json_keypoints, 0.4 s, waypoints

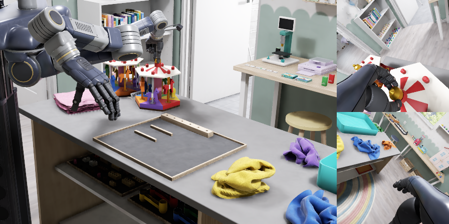R 298 -469 386, 1 0 -100, 94 -34 2, 96, tips 15 -12 123, 21 106 124, 4 106 125, -13 107 122, -28 104 102. L 404 669 228, 0 0 -100, 19 -98 0, 25, tips 15 -27 124, 24 -67 125, 7 -66 126, -10 -40 66, -22 -39 60. Base. Camera 502 -1612 816, -2 94 -35, 100 3 2
{"right": {"points": [295.9, -468.2, 506.4, 243.2, -448.9, 385.5, 352.1, -488.6, 387.3], "thumb": [15.0, -12.1, 123.1], "index": [21.1, 105.7, 124.2], "middle": [4.0, 106.3, 125.3], "ring": [-12.5, 106.7, 121.6], "little": [-28.1, 104.4, 102.2]}, "left": {"points": [403.5, 669.3, 347.5, 407.9, 647.2, 227.6, 399.2, 691.0, 227.5], "thumb": [14.9, -26.6, 124.5], "index": [23.7, -66.7, 125.4], "middle": [6.7, -65.8, 125.9], "ring": [-9.8, -40.5, 66.1], "little": [-21.6, -39.0, 59.5]}, "base": [0.0, 0.0, 0.000]}

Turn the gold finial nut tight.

{"right": {"points": [296.2, -468.7, 505.9, 243.5, -449.2, 385.1, 352.5, -489.0, 386.8], "thumb": [14.9, -12.0, 123.1]}, "left": {"points": [404.4, 668.6, 347.3, 410.1, 655.3, 227.4, 398.3, 680.2, 227.3], "thumb": [16.5, -38.0, 121.4], "index": [22.7, -63.0, 124.4], "middle": [6.1, -60.6, 123.6], "ring": [-9.8, -40.5, 63.1], "little": [-20.6, -39.0, 57.5]}, "base": [0.0, -0.1, 0.000]}
